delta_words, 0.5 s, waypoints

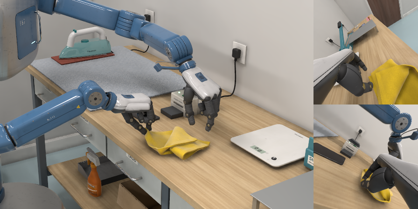R -25 817 1707, 36 92 18, 83 -40 40, 0, tips 20 55 177, 23 77 179, 9 64 89, -14 61 79, -31 59 72. L 168 774 1664, 2 100 -2, -72 3 69, 31, tips 21 -31 176, 22 -105 178, 9 -62 106, -14 -57 94, -30 -55 84. Camera 861, 1 39 92, 100 -2 0

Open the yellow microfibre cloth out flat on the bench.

R right 0t505533487i506468486m500500500r500500500l501500500 L right 21 down 46 away 3 tipaway 2 tipleft 2 close 1t500500500i500500500m500500500r500500500l500500500
